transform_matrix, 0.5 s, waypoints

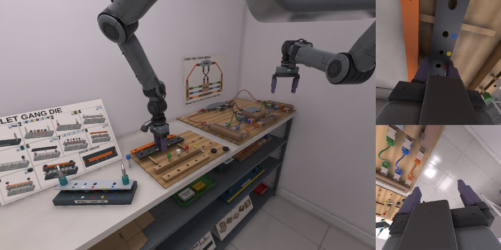R 590 -188 256, 0 0 -100, 0 -100 0, 94. L 365 440 31, 0 0 -100, -69 -72 0, 44. Base. Camera -407 239 490, 91 8 -40, 8 -100 -2
right matrix: 1.000 0.000 0.000 0.590 0.000 -1.000 0.000 -0.188 0.000 0.000 -1.000 0.256; gripper: 0.094
left matrix: 0.722 -0.692 0.001 0.365 -0.692 -0.722 -0.003 0.440 0.003 0.001 -1.000 0.031; gripper: 0.044
base: 0.000 0.000 0.000

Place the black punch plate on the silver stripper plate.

left matrix: 0.710 -0.704 0.001 0.359 -0.704 -0.710 -0.002 0.440 0.002 0.001 -1.000 0.100; gripper: 0.034
